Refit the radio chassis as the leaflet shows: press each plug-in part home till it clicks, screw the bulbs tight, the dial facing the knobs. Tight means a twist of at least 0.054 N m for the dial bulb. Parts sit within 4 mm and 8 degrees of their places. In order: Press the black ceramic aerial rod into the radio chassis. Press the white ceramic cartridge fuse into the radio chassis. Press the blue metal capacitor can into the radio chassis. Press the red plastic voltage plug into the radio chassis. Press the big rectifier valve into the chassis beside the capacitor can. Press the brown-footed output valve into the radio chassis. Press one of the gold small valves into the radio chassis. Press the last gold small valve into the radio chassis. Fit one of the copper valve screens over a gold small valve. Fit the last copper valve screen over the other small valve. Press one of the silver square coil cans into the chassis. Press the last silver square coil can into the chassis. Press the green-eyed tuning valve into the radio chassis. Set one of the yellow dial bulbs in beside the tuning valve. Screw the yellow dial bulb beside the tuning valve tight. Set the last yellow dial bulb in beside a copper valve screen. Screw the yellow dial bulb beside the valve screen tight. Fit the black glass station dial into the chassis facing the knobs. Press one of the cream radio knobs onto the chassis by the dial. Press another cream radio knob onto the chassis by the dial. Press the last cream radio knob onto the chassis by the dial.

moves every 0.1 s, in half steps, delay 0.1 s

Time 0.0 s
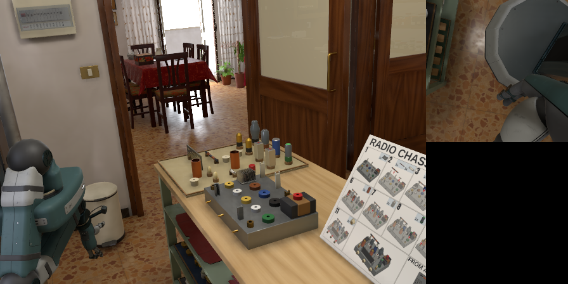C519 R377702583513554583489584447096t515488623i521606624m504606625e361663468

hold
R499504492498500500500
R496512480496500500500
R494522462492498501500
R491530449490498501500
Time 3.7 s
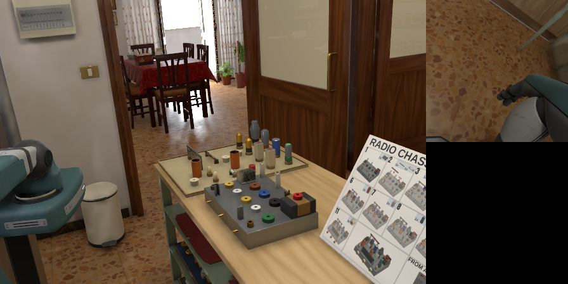C519 R369727430502597523497523403096t515488623i521606624m504606625e364583427

R503460407486498499500
R505456407486498499500
R505452407488498499500
R503448407488498501500
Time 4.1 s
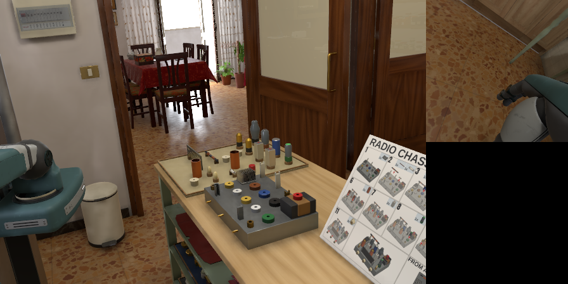C519 R370717409502599514498514401096t515488623i521606624m504606625e365573428

R504444409488498501500
R506440413488500499500
R506436415488500499500
R506434417488498501500
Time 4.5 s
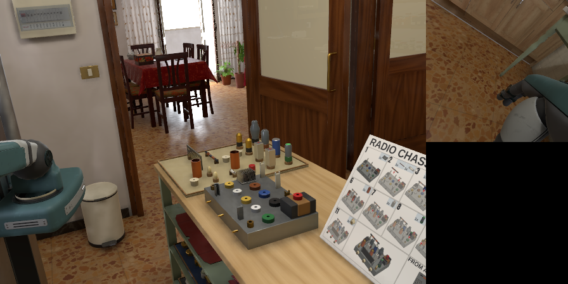C519 R371704390502600505499505400096t515488623i521606624m504606625e366564431

R507434421488498501500
R507432425488498499500
R507428427488498499500
R507424429488498499500
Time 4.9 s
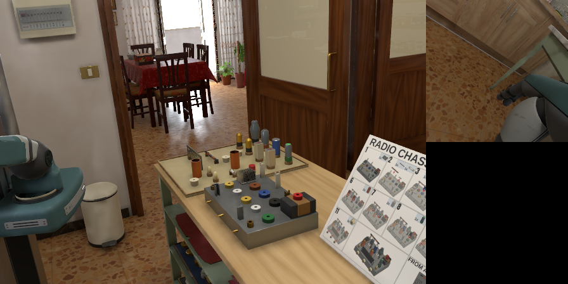C519 R372689372501600496500496400096t515488623i521606624m504606625e367555434

R508424435488498499500
R506422437488498499500
R504420439488498501500
R505416441488498501500
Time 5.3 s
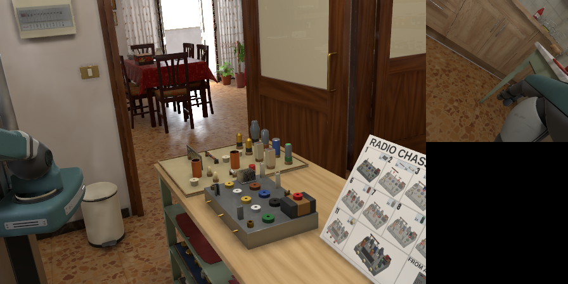C519 R373672358501599488501488401096t515488623i521606624m504606625e367548438

R507414443488500499500
R507412445488500499500
R505412449488498501500
R506410453490498501500
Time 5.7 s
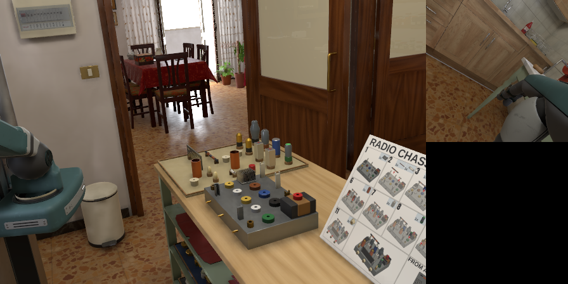C519 R375653346501598479502479402096t515488623i521606624m504606625e368541442

R510408457490498499500
R510404457488498499500
R508402459488498499500
R507402463488500499500
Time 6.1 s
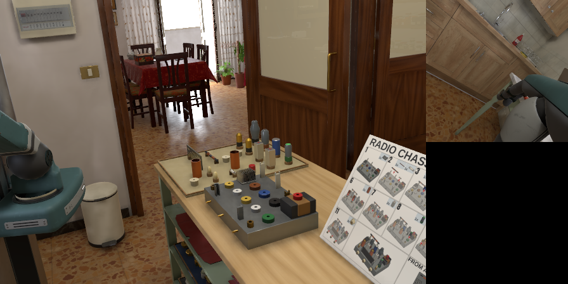C519 R376633336502596471503471404096t515488623i521606624m504606625e368535447

R507404467488500499500
R507406471490498501500
R508402473490498501500
R508400477488498499500
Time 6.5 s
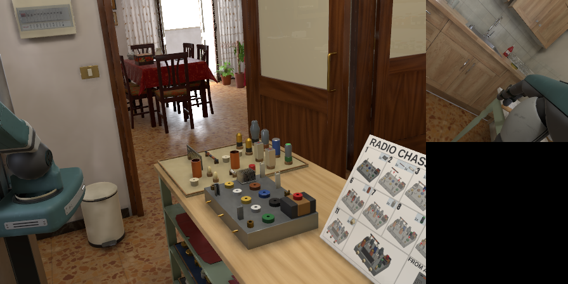C519 R378612329502593464504464407096t515488623i521606624m504606625e368530452

R508396481488500499500
R506398483488500499500
R505408487490500501500
R503424492492500501500
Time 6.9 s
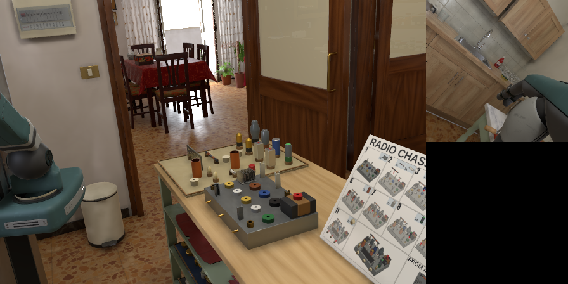C519 R379590326502590456505456410096t515488623i521606624m504606625e368525457

R504442496494500501500
R502460498496500500500
R502478498
hold
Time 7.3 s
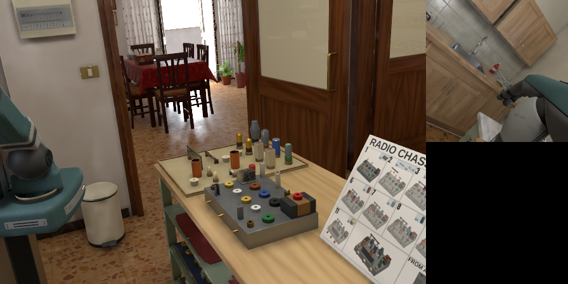C519 R380581325503588453505453412096t515488623i521606624m504606625e368523459

R500500500
hold
hold
B500500505
B500500512
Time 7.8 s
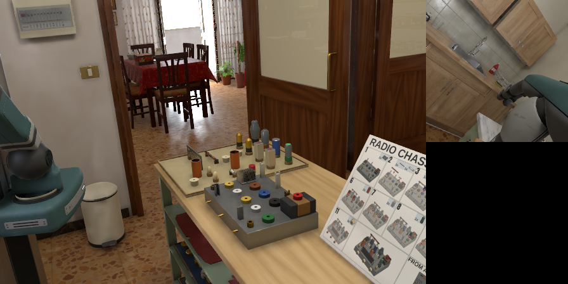C519 R380581325503588453505453412096t515488623i521606624m504606625e369523459

B500500522
R502500502 B500500531
B500500540
R502500500 B500500547
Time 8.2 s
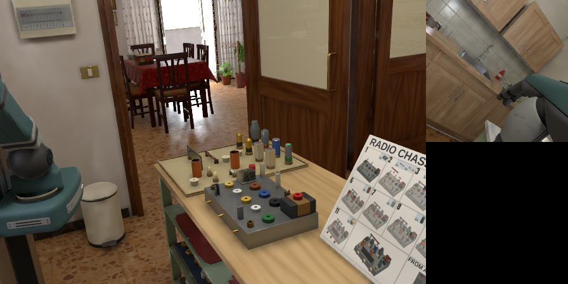C519 R397581328507588454513453412096t515488623i521606624m504606625e373523461

R502500500500500500500 B500500554
B500500561
B500500567
B500500571
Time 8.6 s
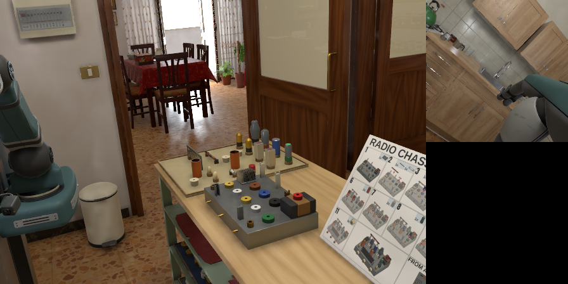C519 R429581340515588456529453416096t515488623i521606624m504606625e382523466

B500500576
B500500579
R502500501 B500500581
B500500582
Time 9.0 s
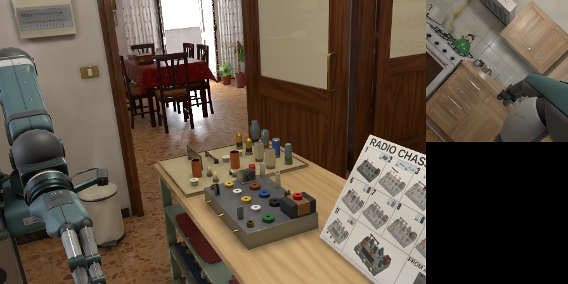C519 R467581363525588461547453425096t515488623i521606624m504606625e391523474

B500500583
R499498502 B500500582
B500500579
B500500577
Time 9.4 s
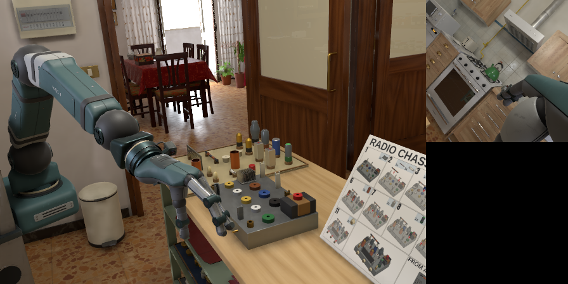C519 R499581396534588468564453439096t515488623i521606624m504606625e399523486

B500500573
B500500568
R500500500 B500500563
B500500556
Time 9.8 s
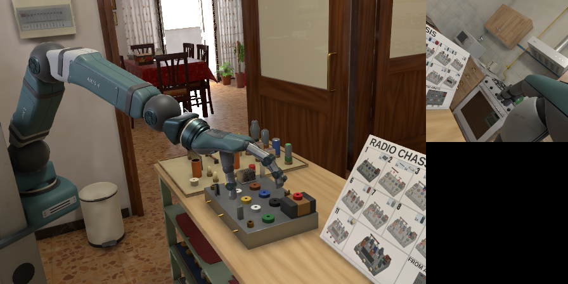C519 R520581429540588476575453454096t515488623i521606624m504606625e403523496

B500500549
R500500500 B500500541
B500500534
R500500500 B500500525
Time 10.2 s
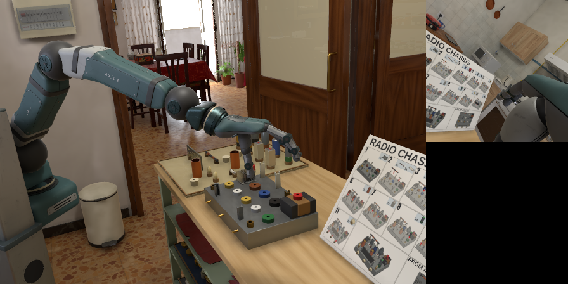C519 R529581451543588481581453464096t515488623i521606624m504606625e405523503

R499500498 B500500516
hold
hold
R500500500
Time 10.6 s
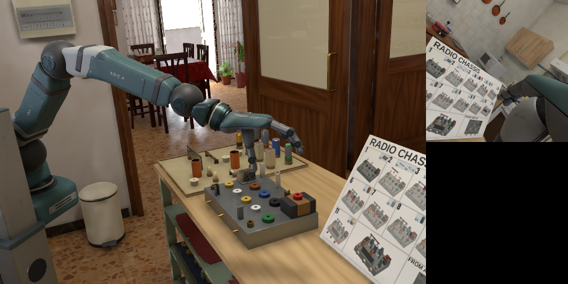C519 R531581456543588482582453466096t515488623i521606624m504606625e405523505

hold
hold
R487502506502500503500t500510501i500490501m500489500
R474504511503500505500t500511501i500488501m500488500
R459504518503500510500t500514501i500487500m500488500
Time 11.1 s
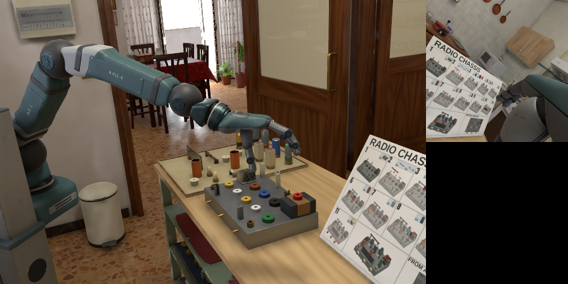C519 R528581457541589483582455465086t515496624i521596626m504597625e403522505

R451504523506500513500t500512500i500489500m500488500
R438508526508500516500t500512500i500488500m500488500
R426512528507500519500t500512500i500488500m500488500
R420512530508500521500t500511500i500489500m500488500
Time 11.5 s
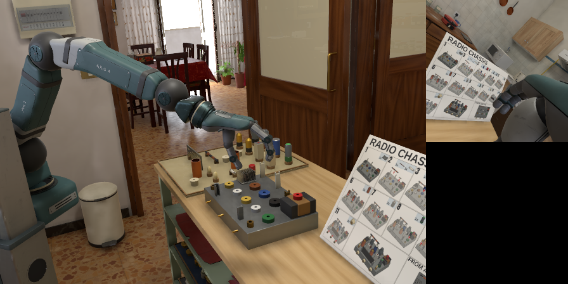C519 R514583463531594487587466464057t515511625i521582625m504583625e394516509

R422510533508500521500t500503500i500498500m500499500
R423508535508500521500t501514498i500491499m500496499
R422508538509500523500t500503500i500497500m500497500
R421510536509500523500i500498500m500499500
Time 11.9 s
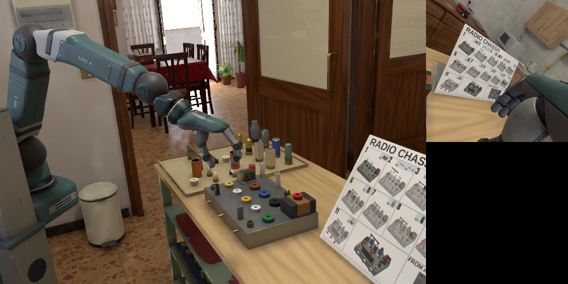C519 R497586470517598493591481462037t516522624i521573625m504577625e383510513

R425508531508500521500t500511498i500492499m500494499
R435506528509500518500t500499500i500501500m500498500
R445506524508500516500
R458506519506500513500
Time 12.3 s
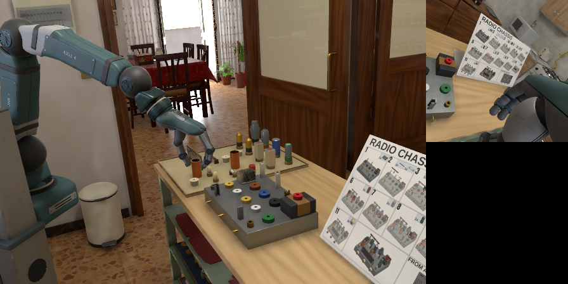C519 R482587477504600498592495462035t515522624i521572625m504574625e375507517

R471504513503500510500
R485502507
hold
hold
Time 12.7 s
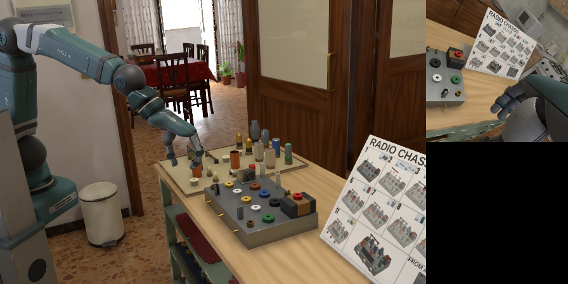C519 R478588479500600500592500462039t515520624i521574625m504574625e372507518

hold
B504500501
B517500501
B533500500
B544500500
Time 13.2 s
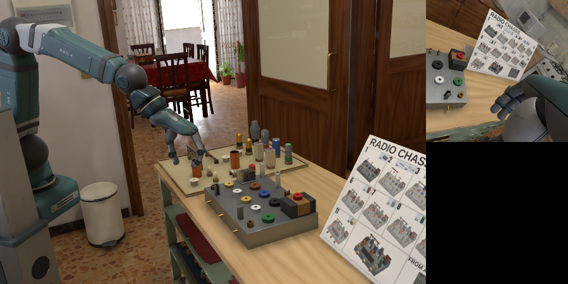C519 R480588485500600500592500462039t515520624i521574625m504574625e375507525

B547500500
B542500500
B530500500
B514500501
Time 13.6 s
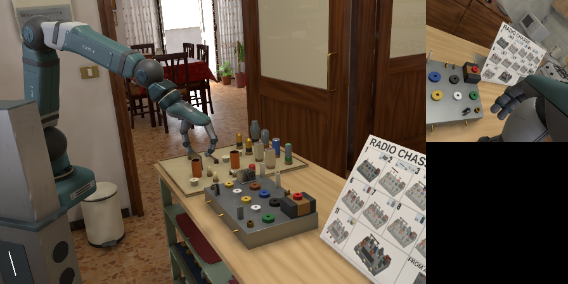C519 R487588502500600500592500462039t515520624i521574625m504574625e382507541

B505500510
B505500528
B509500545
R503500505 B512501554
